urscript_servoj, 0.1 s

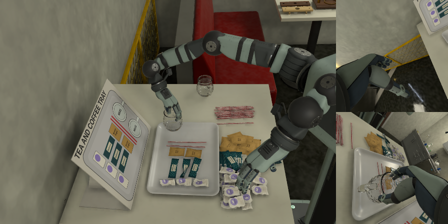R joints 109 49 1 46 -63 -85 -85, 452 -451 119, 0 0 -100, -23 97 0, 58, tips 13 6 105, 21 76 105, 5 77 105, -8 36 47. L joints 163 21 48 114 52 -20 -3, 471 116 367, 0 0 -100, -100 0 0, 81, tips 13 10 103, 18 -89 104, 3 -89 105, -11 -90 102. Torso joints 750. Base. Camera 842 529 1065, -27 -70 -66, -91 42 -7
servoj([1.8946, 0.8576, 0.0095, 0.8107, -1.1037, -1.4760, -1.4764]) # right
rq_move(70) # right
set_thumb([0.013, 0.006, 0.105]) # right
set_index([0.021, 0.076, 0.105]) # right
set_middle([0.005, 0.077, 0.105]) # right
set_ring([-0.008, 0.036, 0.047]) # right
servoj([2.8432, 0.3691, 0.8336, 1.9823, 0.9123, -0.3525, -0.0582]) # left
rq_move(0) # left
set_thumb([0.013, 0.010, 0.103]) # left
set_index([0.018, -0.089, 0.104]) # left
set_middle([0.003, -0.089, 0.105]) # left
set_ring([-0.011, -0.090, 0.102]) # left
set_torso([0.750])
set_base([0.000, 0.000, 0.0000])

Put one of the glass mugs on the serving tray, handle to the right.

servoj([1.8617, 0.8228, 0.0014, 0.8141, -1.1392, -1.4801, -1.5174]) # right
rq_move(116) # right
set_thumb([0.015, 0.030, 0.102]) # right
set_index([0.019, 0.064, 0.105]) # right
set_middle([0.005, 0.065, 0.104]) # right
